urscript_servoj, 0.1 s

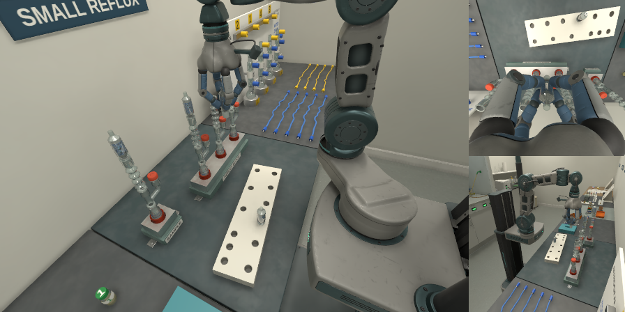R joints 53 -62 1 91 -5 89 -32, 480 -76 333, 0 0 -100, 70 71 0, 19, tips 0 -19 156, 19 0 156, 0 19 156, -19 0 156. Torso joints 593. Base. Camera 193 390 604, 38 -65 -66, -89 -45 -7
servoj([0.9328, -1.0889, 0.0176, 1.5802, -0.0801, 1.5473, -0.5561])
rq_move(224)
set_thumb([0.000, -0.019, 0.156])
set_index([0.019, 0.000, 0.156])
set_middle([0.000, 0.019, 0.156])
set_ring([-0.019, 0.000, 0.156])
set_torso([0.593])
set_base([0.000, 0.000, 0.0000])

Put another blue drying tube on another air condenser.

servoj([0.8752, -0.9328, 0.1473, 1.3268, -0.0001, 1.6687, -0.7348])
rq_move(248)
set_thumb([0.000, -0.012, 0.153])
set_index([0.007, 0.000, 0.150])
set_middle([0.000, 0.008, 0.151])
set_ring([-0.007, 0.000, 0.150])
set_base([0.000, 0.000, 0.0002])
